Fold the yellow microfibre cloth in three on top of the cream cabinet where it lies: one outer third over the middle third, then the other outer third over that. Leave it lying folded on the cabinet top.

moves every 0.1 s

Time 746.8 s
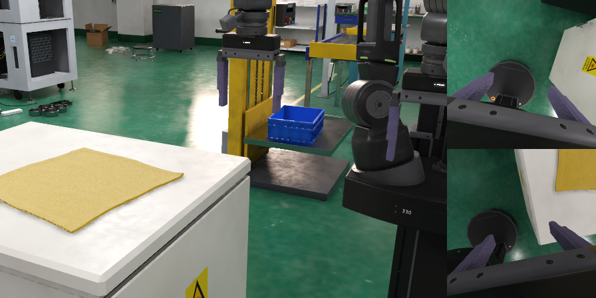C519 R517566514500600500409500542110e592492553 L589574452500600500410500543110e667494483

R501499500500500500460 L501499500
R493500503499501501460
R479502508497501502460
R467504511495502503500
R459505513494503503500 L501500501
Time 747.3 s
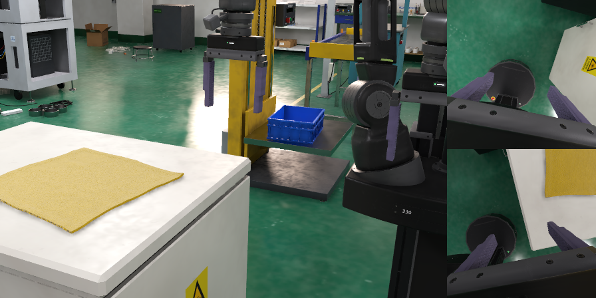C519 R508568517498600496410500544104e587492553 L589574452500600500410500543110e667494483

R455506515494503504460
R454508516495502504467
R455508515495503504500
R455509515494503504500
R455509515494503505500
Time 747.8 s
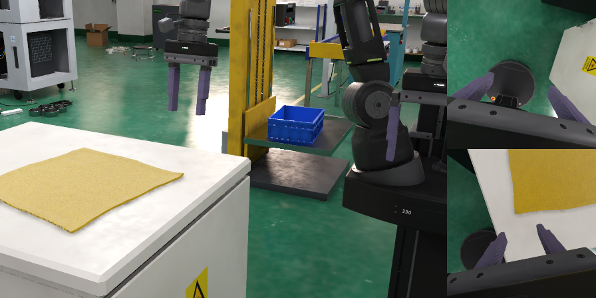C519 R483572525492599485412500548062e570495553 L589574452500600500410500543110e667494483

R455510514494503505500
R455510514495502504500
R455511515495502504500
R456511515495502504500
R456512515495503504500
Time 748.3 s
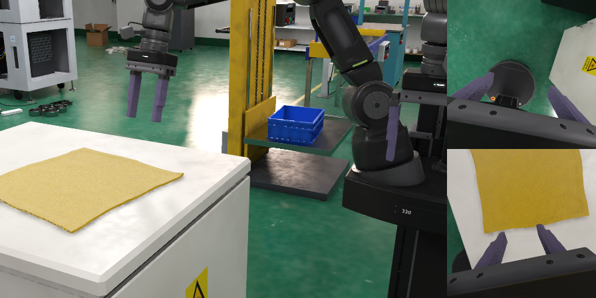C519 R457579534486596476415500552062e551502552 L589574452500600500410500543110e667494483

R456513514495503504500
R456514514495502504500e464529506
R456515514495502504500
R458516514496502503500
R463514511496502503500
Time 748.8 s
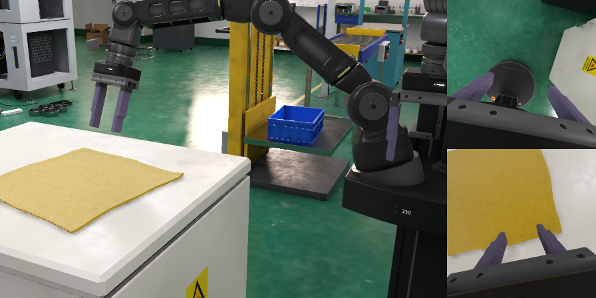C519 R431589542480593468417501556062e531520555 L589574452500600500410500543110e667494483

R469512509497502503500
R481507507498501502500
R493502503
hold
hold
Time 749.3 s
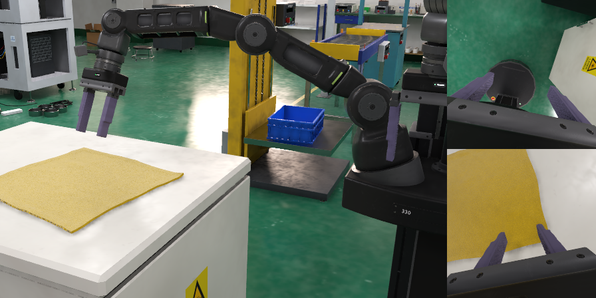C519 R424592545477591466418500557062e523532556 L589574452500600500410500543110e667494483

hold
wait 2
R502498500
hold
hold
R502501500
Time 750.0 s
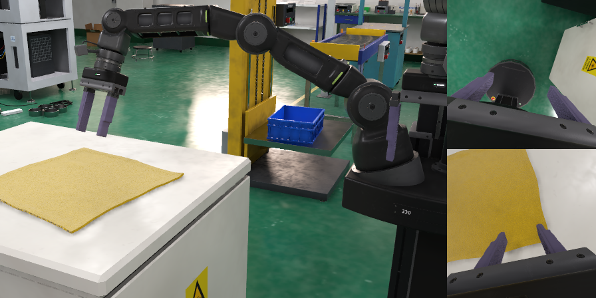C519 R424591545477591466418500557062e523531556 L589574452500600500410500543110e667494483

R502513499500500501500
R502524498
R501525499
R501521500
R501511500
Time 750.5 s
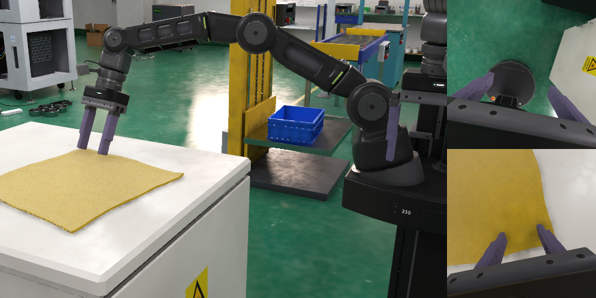C519 R424602544477591466418500557062e523531556 L589574452500600500410500543110e667494483

R502502500
hold
R501499501
hold
hold
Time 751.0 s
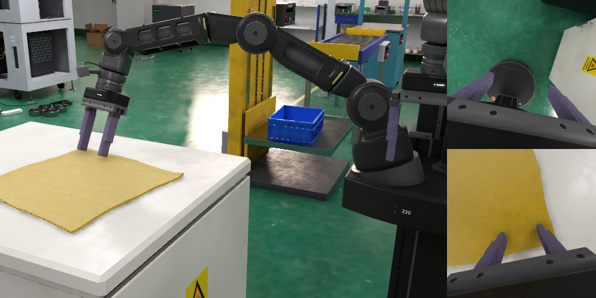C519 R424604544477591466418500557062e523531556 L589574452500600500410500543110e667494483

R502501500
R502503500
R501504500
R501505500
R501499500
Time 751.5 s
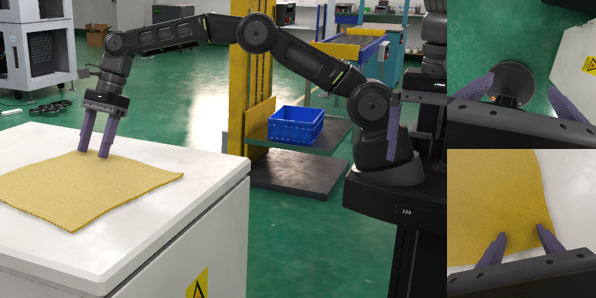C519 R424604544476591466418499557062e523531557 L589574452500600500410500543110e667494483

hold
hold
hold
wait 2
R502500500
R502501500
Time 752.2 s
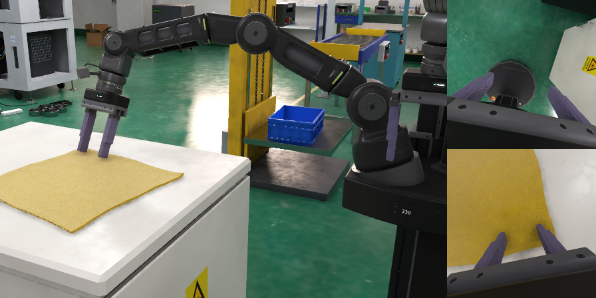C519 R424604544476591467418499557062e523531556 L589574452500600500410500543110e667494483

hold
hold
R504501501500501500500
R509500502500503500500
R514500504500506500500
R519500505500508500500
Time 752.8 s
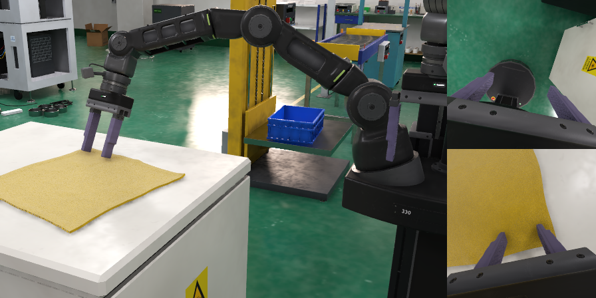C519 R427604545474591468421499561062e527526557 L589574452500600500410500543110e667494483

R524500506500510500500
R528500506500512499500
R529500506500513499500
R529501505500513500500
R529501504500512500500
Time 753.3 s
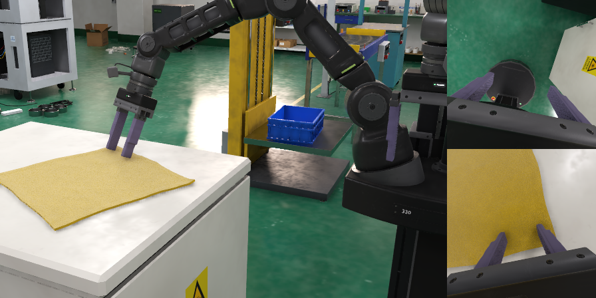C519 R439604547468591473434500575062e541510556 L589574452500600500410500543110e667494483

R527501503500512499500
R523501502500510499500
R518501501500508499500
R512501501500505499500
R506501500
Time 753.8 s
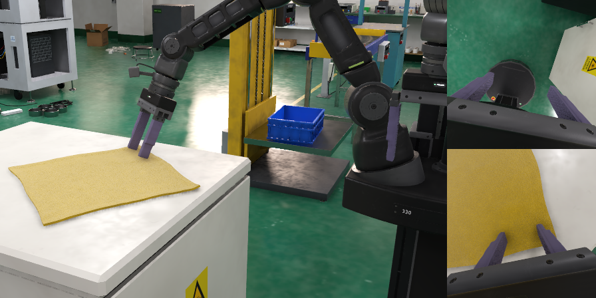C519 R451604548464591479450500587062e551503555 L589574452500600500410500543110e667494483

hold
hold
R501489498500500500500
R500479493
R498475480500500502500
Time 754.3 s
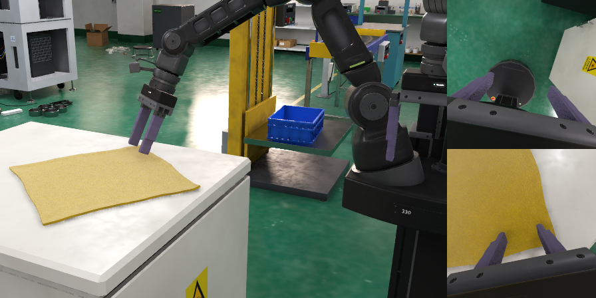C519 R451602547464591480451500587062e553502554 L589574452500600500410500543110e667494483

R496477466499500503500
R494481457498500504500
R494487454497500504500
R494491452497500504500
R494493452497500504500
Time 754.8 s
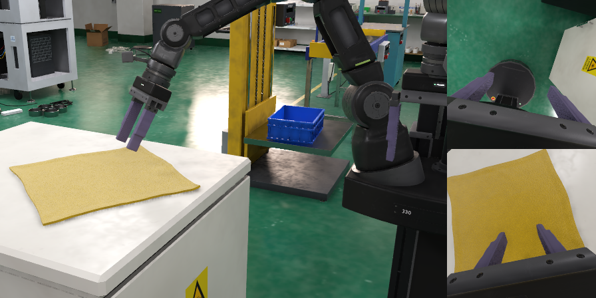C519 R448592526459588477451500587062e554501552 L589574452500600500410500543110e667494483

R494494452497499504500
R495497452498499504500
R495499452498500504500
R494500452498500503500
R494501453498500503500
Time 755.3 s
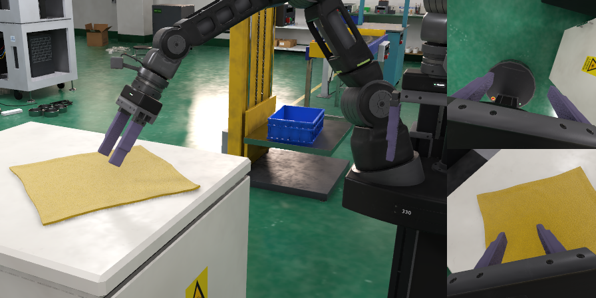C519 R443591497453584473450500587062e548504547 L589574452500600500410500543110e667494483

R495503453498500503500
R495503453498499503500
R495504456498500503500
R496505462499500503500
R497504471
